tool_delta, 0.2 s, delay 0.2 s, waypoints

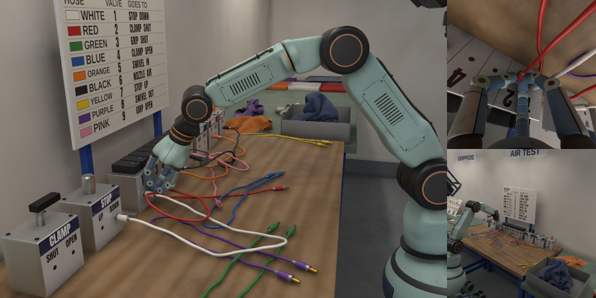R -181 408 969, -46 88 12, -25 -1 -97, 4, tips 0 -17 144, 8 5 146, -1 4 144. Base. Camera 461, 0 30 95, 100 1 0

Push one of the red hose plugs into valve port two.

R498501504500501500527t500526484i465480467m528481468 B500500500
